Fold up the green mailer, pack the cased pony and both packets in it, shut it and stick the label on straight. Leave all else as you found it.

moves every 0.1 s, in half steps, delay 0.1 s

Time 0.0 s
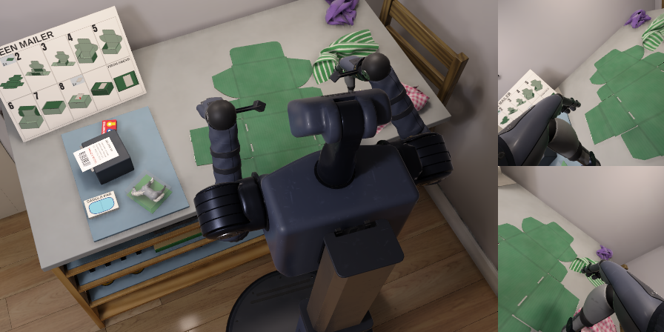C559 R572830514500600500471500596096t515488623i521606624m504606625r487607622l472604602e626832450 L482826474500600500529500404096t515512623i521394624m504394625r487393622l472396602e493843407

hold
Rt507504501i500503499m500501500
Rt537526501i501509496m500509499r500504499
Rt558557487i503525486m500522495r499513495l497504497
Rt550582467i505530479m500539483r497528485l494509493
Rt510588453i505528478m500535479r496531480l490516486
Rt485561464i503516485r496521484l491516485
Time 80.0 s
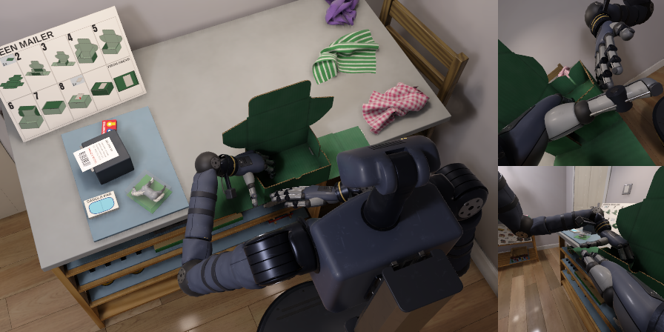C559 R540870424460581456412480543029t555604574i527643597m504653602r484645598l461622587e641866394 L512877461527596509413528459063t622497533i521420625m504419624r487419621l467418610e470853374

Rr494504494l498504495
Rr494503495l498503495 Lm502504503
Rr493504494 Lm500505503
R500502510r493503495l498503496 Lm498505503
R506498508500504497500r493503496 Lm496505502
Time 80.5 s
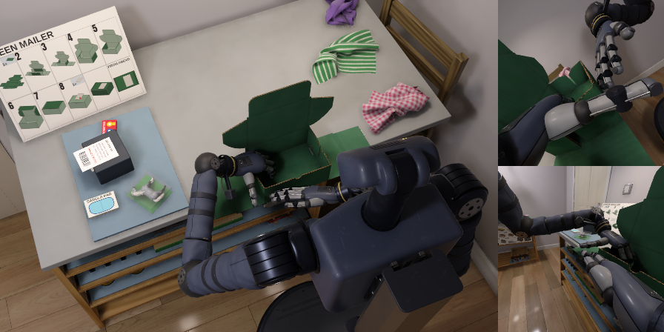C559 R540870424460581456412480543029t555604574i527643597m504653602r483645597l460622587e641866394 L512877461528596509413529459063t622497533i521420625m506420625r487419621l467418610e470854374

R515494507500506497500l498503495 Lm495505502
R523492513l498503496
R526494519
R526496519r497502497l500501499 Lm500504502
R522498518r498502497l501499500 Lm502504502
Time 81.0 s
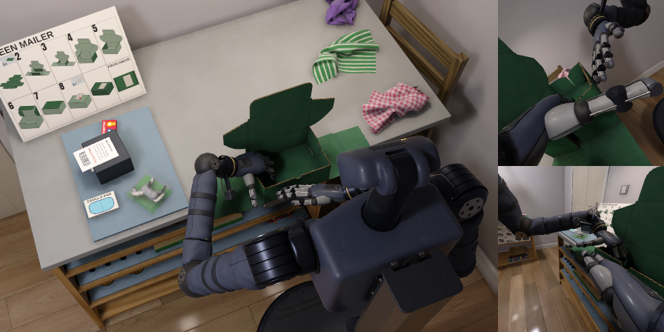C559 R545868425460581457413481545029t555604574i527643597m504653602r480645596l459625583e645865393 L512877460529595508413530460063t622497533i521420625m502420625r487419621l467418610e470854374

Rl501499500 Lm504503501
Rr499502497l501499501 Lm505503501
Rr499502498l500499501
R499500504 Lm503503502
Lt499502507m501503502
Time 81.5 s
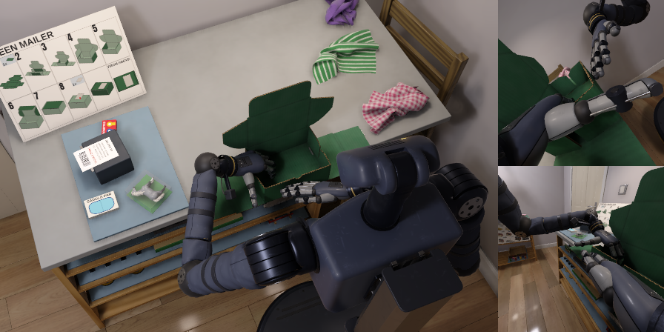C559 R548868426460581457413481545029t555604574i527643597m504653602r481645597l460623584e647864394 L512877461528596509413529460063t622497533i521420625m506419625r487419621l467418610e470854374

Rr499502497 Lt497498520m499503502
Lt497488525m497503503
Lt495488522m495503503
R498502506r499502498 Lt494481517m495504503
Lt492475516
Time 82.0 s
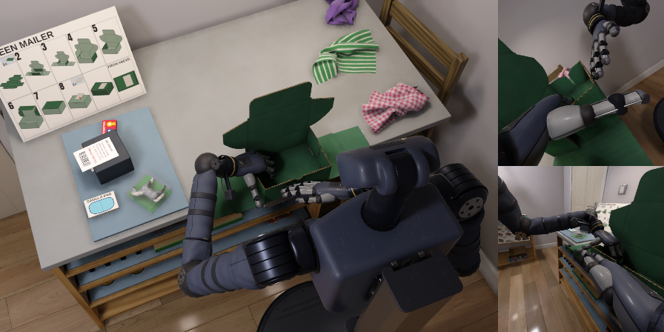C559 R548868426460581457413481545029t555604574i527643597m504653602r482644598l460623585e647864394 L512877460528596509413529460054t618488559i521420625m503419625r487419621l467418610e470854374

Lt495481510m499504502
Rr499503497 Lm501503502
Lt499496501m503503502
Rr499503496 Lm505502502
Rr499505494 Lm505502502
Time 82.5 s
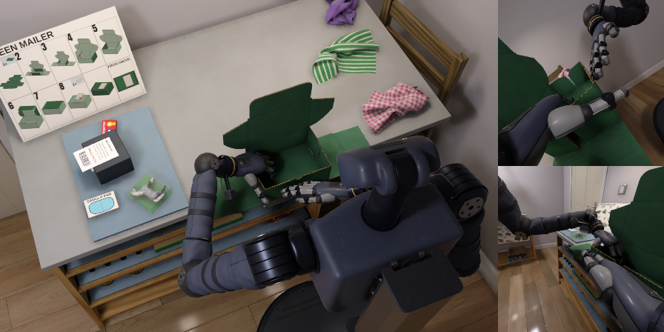C559 R548868426460581457413481545029t555604574i527643597m504653602r482644599l460623585e647864394 L512877460528595509413530460032t612466572i521420625m503420625r487419621l467418610e470854374

Rr499503496 Lm504502502
Rr499504495
Rr498504495 Lm500502502
Rr498504494 Lt505519492m497502502
Lt505516494m495503502
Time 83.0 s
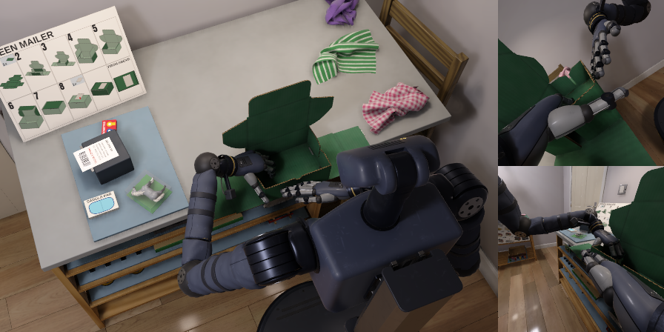C559 R548868426460581457413481545029t555604574i527643597m504653602r483645598l460623585e647864394 L512877461528596509413529459031t612466572i521420625m506419625r487419621l467418610e470854374

Rr498504494 Lt501505497m495503502
Lt499498500m495503502
Lt492478508m497503502
Lt486470511m500503502
Rr499505493 Lt485471510m503503502
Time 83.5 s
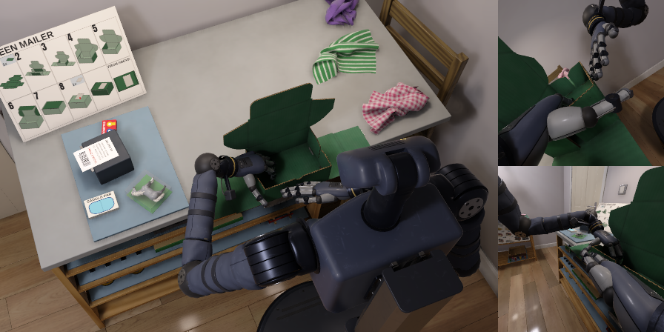C559 R548868426460581457413481545029t555604574i527643597m504653602r482644599l460623585e647864394 L512877460529595508413529460032t612467571i521420625m501419625r487419621l467418610e470854374

Rr499505492 Lt486477506m505503502
Rr499503494 Lt484478505m505504502
Rr499504493 Lt485478503m505507502
Rr499504493 Lm505510501
Rr500502496 Lm504512500
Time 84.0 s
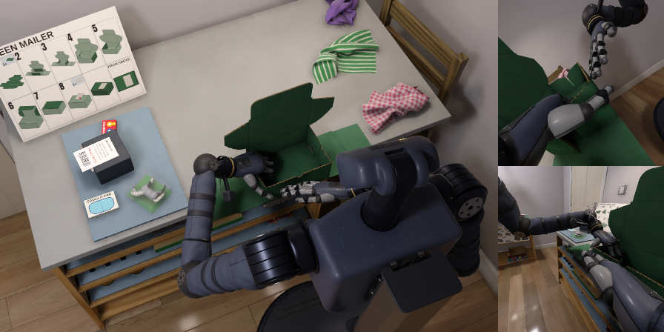C559 R548868426460581457413481545029t555604574i527643597m504653602r482647596l460623585e647864394 L511877460528595510413530461012t602445576i521420625m505415626r487419621l467418610e470854373

Rr501499500 Lm502514498
Rr501501499
R515504507500496500500
R535508511503486500500r500502498
R551508513506478499500r500501499
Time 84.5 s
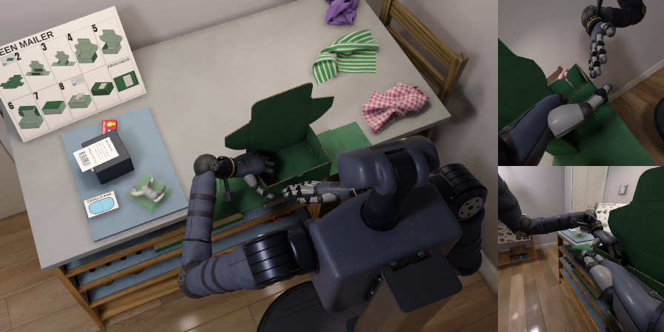C559 R550868427461581457412481543029t555604574i527643597m504653602r483647595l460623585e649864394 L512877460529595510413530461009t601442575i521420625m506416625r487419621l467418610e470854373

R557510516507476501500e556478533
R561510517507476501500r499500500e554474529
R564510516507474498500r500499500e554470529
R569508523511474499500e557464529
R577506532516476500500r500499501e561458524
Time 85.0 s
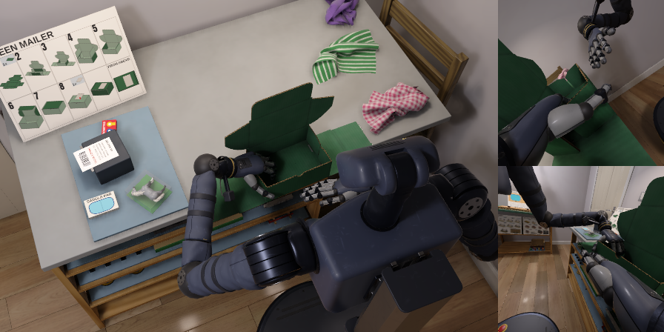C559 R567870430471585456405478520029t555604574i527643597m504653602r482646596l460623585e663857403 L512877460529595510413530462008t600442576i521420625m506417625r487419621l467418610e470854373

R588502538520476501500r500499502e566452518
R596502540523474501500r500499502e565444512
R601502544523474501500e562442507
R603502545523474501500e554444500
R597504549524480499500e543452491
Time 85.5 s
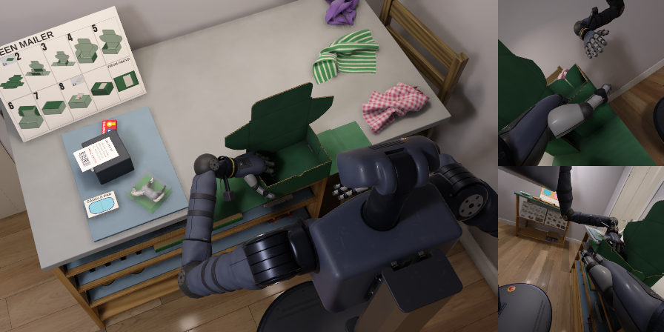C559 R592870439478593469403475493029t555604574i527643597m504653602r482645597l460623585e680844406 L512877460529595510413530462008t600441576i521420625m506417625r487419621l467418610e470854373

R593508553524486499500e531462484
R589514562523498498500
R584518571524512496500
R577522576522522495500
R573526578522528495500
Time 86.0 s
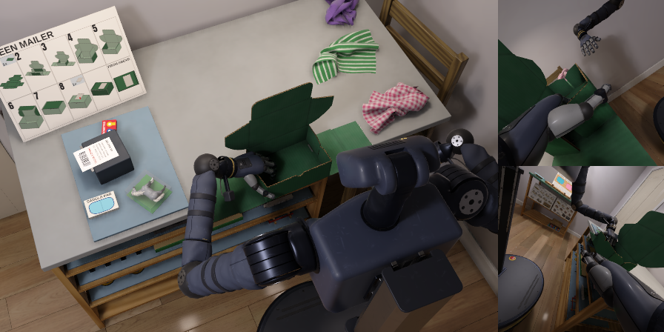C559 R617873455480598491403479486029t555604574i527643597m504653602r482645597l460623585e688835401 L512877460529595510413530462008t600441576i521420625m506417625r487419621l467418610e470854373

R570528576522528495500
R569526570519526495500
R558522558517520496500
R543518546513516497500
R524512530507510498500
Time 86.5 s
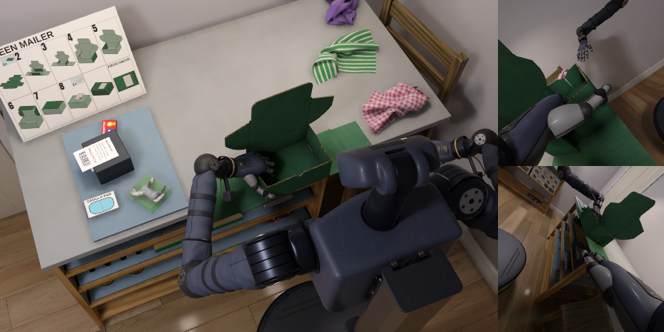C559 R634878473483598512402482504029t555604574i527643597m504653602r482645597l460623585e686836395 L512877460529595510413530462008t600441576i521420625m506417625r487419621l467418610e470854373

hold
hold
hold
hold
R499508504
R495526512500498500500
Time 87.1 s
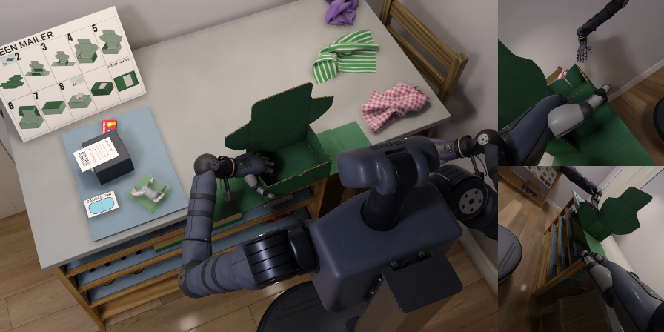C559 R637879475484598515402483506029t555604574i527643597m504653602r482645597l460623585e686837395 L512877460529595510413530462008t600441576i521420625m506417625r487419621l467418610e470854373

R489544520
R480556525500496500500
R471558526
R454540522
R438512519500498500500
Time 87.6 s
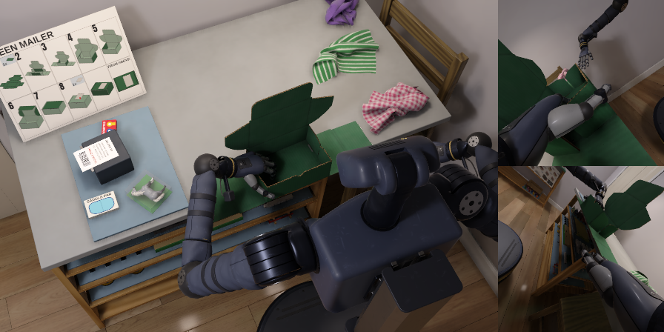C559 R633890479484598515402483504029t555604574i527643597m504653602r482645597l460623585e683841399 L512877460529595510413530462008t600441576i521420625m506417625r487419621l467418610e470854373

R445478520496490502500
R460456524492484504500
R466448526488476505500r500501499
R466450529486470504500r500500499
R465458533489466501500
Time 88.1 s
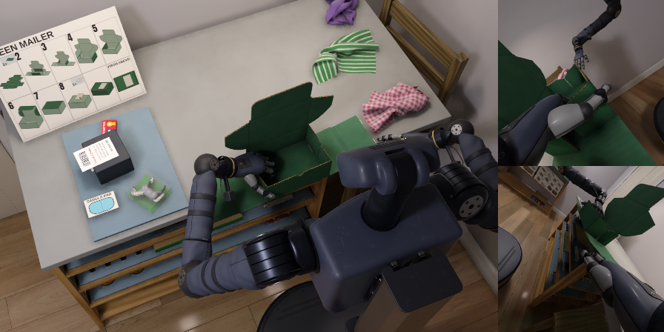C559 R621885483481598510402481496029t555604574i527643597m504653602r482645598l460623585e681842413 L512877460529595510413530461008t600441576i521420625m506417625r487419621l467418610e470854373

R459464534493466499500r500499500
R451462535493468499500m500501499
R443458531493472499500
R437458523496482499500m500502498
R436460515
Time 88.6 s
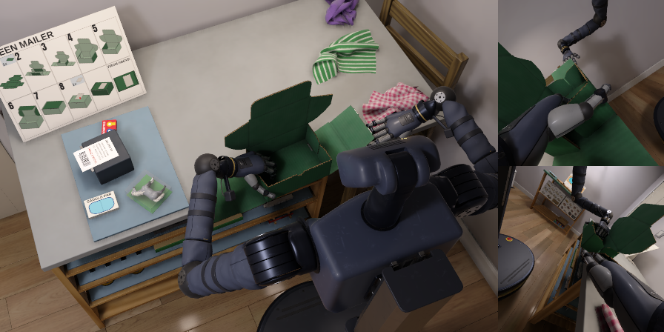C559 R611874490480598495407480468029t555604574i527643597m505652603r482645597l460623585e674840437 L512877460528595510413530461008t600441576i521420625m506417625r487419621l467418610e470854373

R448470507m499502497
R462480505499500502500m499502497
R469486503
R470488502m499503497
R460486498
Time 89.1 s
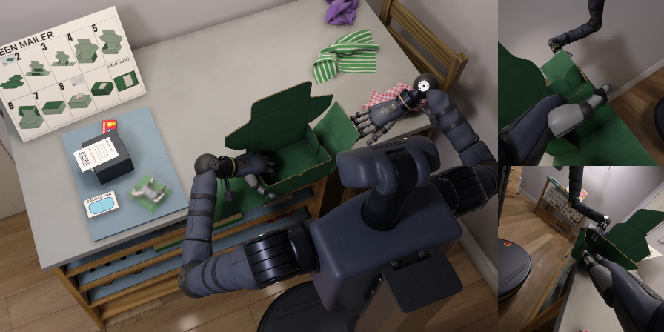C559 R597865492480598493409479463029t555604574i527643597m505653602r482645597l460623585e667841445 L512877460528595510413530461008t600441576i521419625m506417625r487419621l467418610e470854373

R451484496m498502497
R450484495
R457486496m497505494
R470490496m498509491r500501500 Lt491486498m498503501
Ri500503497m499510490r500501500 L498534499t492484494i500501500m497506502
